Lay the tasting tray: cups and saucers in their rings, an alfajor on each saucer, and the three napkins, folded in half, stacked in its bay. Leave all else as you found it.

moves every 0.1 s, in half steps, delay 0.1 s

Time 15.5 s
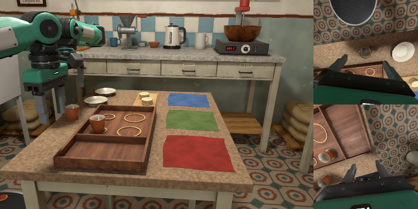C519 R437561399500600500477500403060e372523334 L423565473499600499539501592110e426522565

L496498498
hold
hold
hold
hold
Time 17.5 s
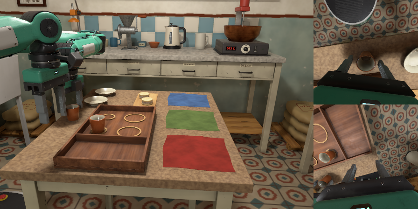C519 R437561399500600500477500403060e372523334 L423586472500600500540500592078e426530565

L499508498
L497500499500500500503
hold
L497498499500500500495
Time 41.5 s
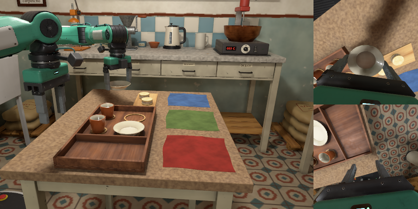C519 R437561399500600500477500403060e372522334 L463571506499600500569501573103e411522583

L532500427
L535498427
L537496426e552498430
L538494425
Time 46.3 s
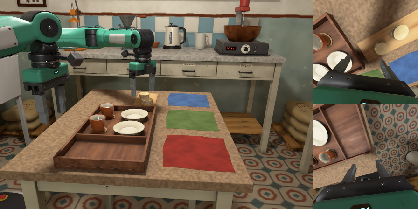C519 R437561399500600500477500403060e372522334 L490574500500600500569500573089e425524566

L511508565502500499495
L508518543502500499495e492500510
L503524522500500500495
L500522507500500500495
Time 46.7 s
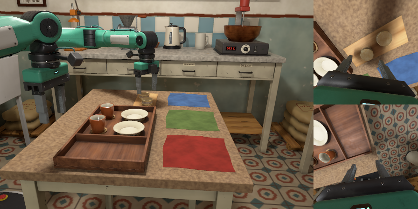C519 R437561399500600500477500403060e372522334 L493577512500600500569500573079e421525572

L497518502502498499497
hold
L496500498500500500500
hold
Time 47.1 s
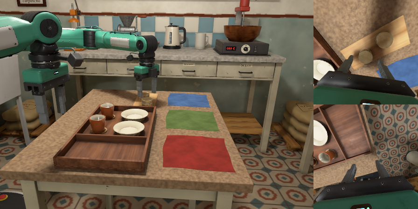C519 R437561399500600500477500403060e372522333 L492581513500600500568500573076e420525573

hold
L499504498500500500503
L499514498500500500495
L498522501500500500495
L498526501500500500495
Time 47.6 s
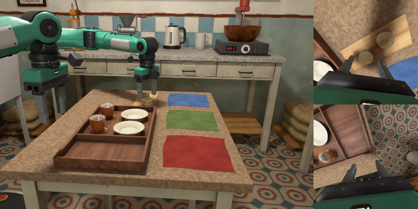C519 R437561399500600500477500403060e372522334 L493583513500600500568500573071e420526572

L497524502
L497518499
L497510499500500500497
L497506499
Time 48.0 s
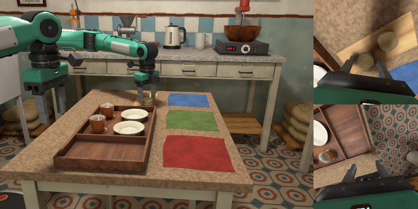C519 R437561399500600500477500403060e372522334 L493588513500600500568500573066e420528572

L497502499
hold
hold
L497498499502500499497
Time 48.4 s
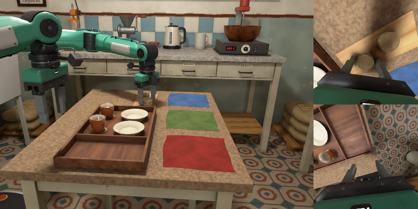C519 R437561399500600500477500403060e372522334 L493589513499600500568501573066e420528572

L497498499502500499496
L497496499500500500497
hold
L497496499499500498497
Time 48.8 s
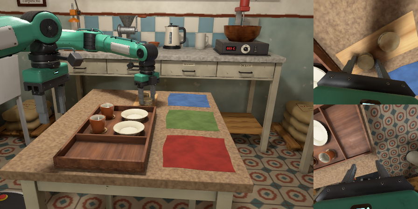C519 R437561399500600500477500403060e372522334 L493589513500600500568500573060e420528572

hold
L497498499500500500497
hold
L499498498500500500497
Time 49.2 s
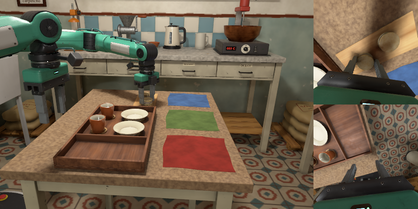C519 R437561399500600500477500403060e372522333 L492589513500600500569500573054e420528572

hold
L497496499500500500497
hold
hold
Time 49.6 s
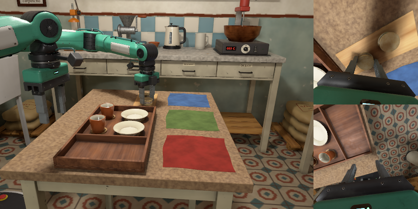C519 R437561399500600500477500403060e372522334 L493589513500600500569500573049e420528572

L497496499502500499497
hold
L497498499500500500500
hold
L499494498
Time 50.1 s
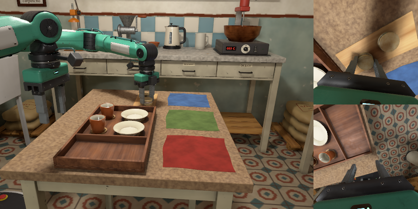C519 R437561399500600500477500403060e372522334 L492589513500600500569500573048e420528572

L499482498
L497468499
L496450498
L496438491
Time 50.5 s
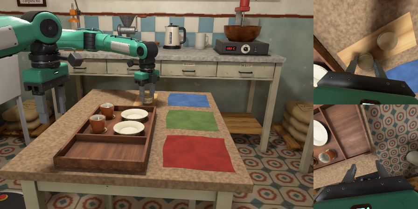C519 R437561399500600500477500403060e372522334 L493586513500600500569500573048e420527572

L492440467e516480481
L487456443
L487474424
L485488418
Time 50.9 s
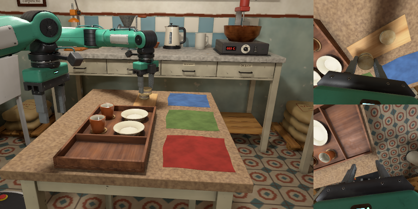C519 R437561399500600500477500403060e372522333 L491575507500600500568500573048e422524570

L485496415
L484500414e533500448
L485498415
L487494417
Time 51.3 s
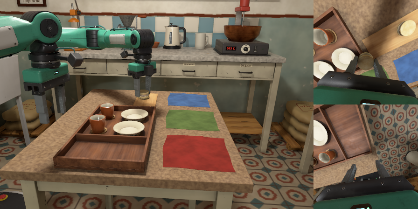C519 R437561399500600500477500403060e372522334 L489574489500600500568500573048e429524560

L485494415
L483498415
L484498416
L483500419e523500438
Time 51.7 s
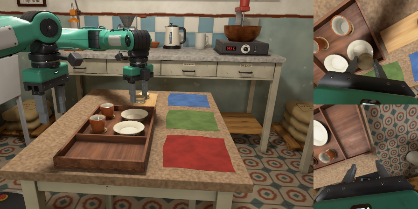C519 R437561399500600500477500403060e372522334 L486574470500600500568500573048e435525548

L485500418e520496438
L485498415
L484498416
L482500420
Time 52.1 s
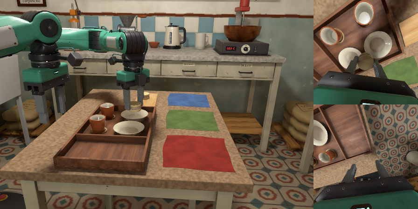C519 R437561399500600500477500403060e372522334 L483574453500600500568500573048e439524535

L487516439
L493534461
L496538483
L497532495
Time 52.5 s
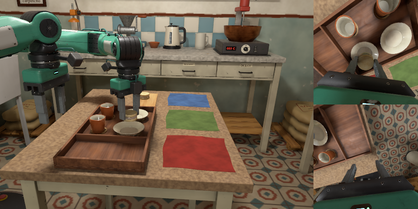C519 R437561399500600500477500403060e372522334 L481578439500600500568500573048e441527524

L498522501
L499516498
L499508498
hold
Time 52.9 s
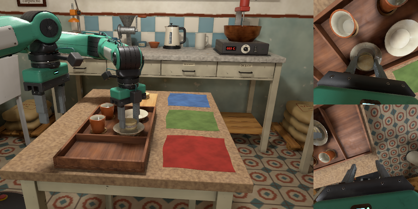C519 R437561399500600500477500403060e372522334 L481584439500600500568500573048e441530523

hold
hold
hold
L498496501
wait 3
L497500499
L496502501
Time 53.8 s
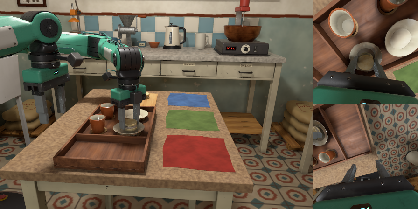C519 R437561399500600500477500403060e372522334 L481584439500600500569500573048e441530523

L496506501e500498500
L497506502
L497504502
L496504501
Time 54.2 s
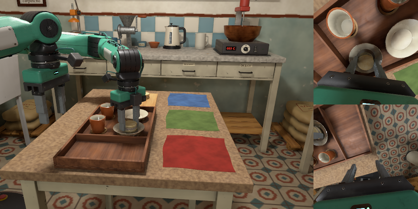C519 R437561399500600500477500403060e372522334 L480586439500600500568500573048e441530524

hold
L497500499
L497500499
hold
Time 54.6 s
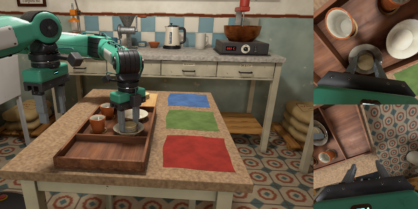C519 R437561399500600500477500403060e372522334 L480587439500600500568500573048e441530524

hold
hold
L497496499500500500509
hold
hold
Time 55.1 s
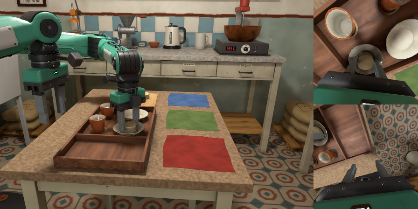C519 R437561399500600500477500403060e372522334 L480587439500600500569500573055e441530524

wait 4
L497500499
hold
hold
L497490499
L497478499
L497462499
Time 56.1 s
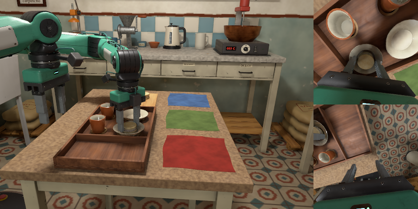C519 R437561399500600500477500403060e372522334 L480586439500600500569500573057e441530524

L498450504500500500504
L500444524
L501448548
L504468570
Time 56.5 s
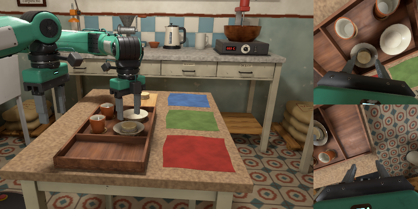C519 R437561399500600500477500403060e372522334 L480576442500600500569500573061e441526526

L507490585e485492563
L506500593
L506500593500500500505
L506498590
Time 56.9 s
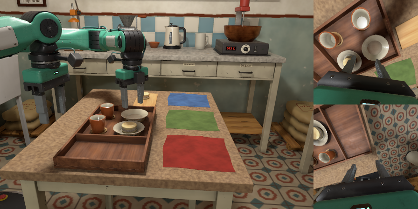C519 R437561399500600500477500403060e372522334 L482574461500600500569500573061e438524541

L507496592502500499504
L506496593
L505498596e469494560
L505498596e468492556
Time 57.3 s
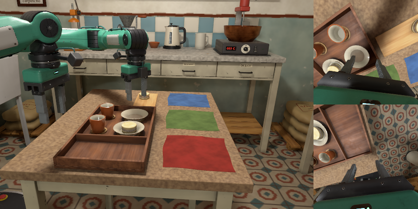C519 R437561399500600500477500403060e372522334 L484574481500600500569500573065e431525556

L507496595500500500503e467496552
L507496595
L507498592500500500505
L507500592
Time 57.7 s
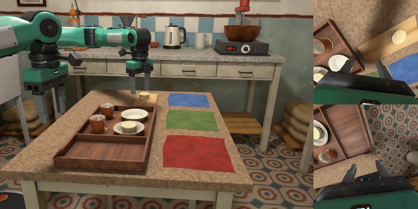C519 R437561399500600500477500403060e372522334 L486573502500600500569500573070e423523569

L506500593
L505500596
L506502593
L504510577
